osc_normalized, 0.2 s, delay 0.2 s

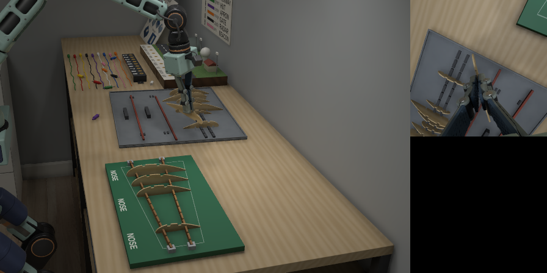R 636 -30 961, 15 -1 -99, -78 -61 -12, 2. Base. Camera 250 -1455 1537, 27 87 -42, 96 -28 3

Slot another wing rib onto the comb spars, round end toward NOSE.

[-0.097, -0.189, 0.006, 0.027, 0.085, -0.393, 1.00, 0.000, 0.000, 0.000]
